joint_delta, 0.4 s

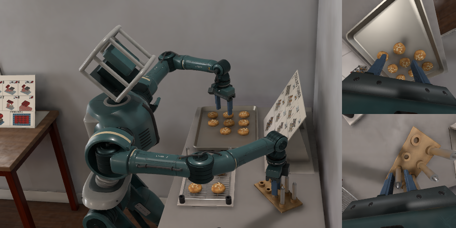R joints 87 10 -92 50 -90 86 -124, 600 -88 55, 0 0 -100, 28 96 0, 28. L joints 105 79 -99 112 -85 94 -102, 389 385 128, 0 0 -100, -71 71 0, 67. Torso joints 362. Base. Camera 539 -1399 1127, -19 85 -49, 98 16 -11

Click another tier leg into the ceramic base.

R497502499502498496500500 B500500500
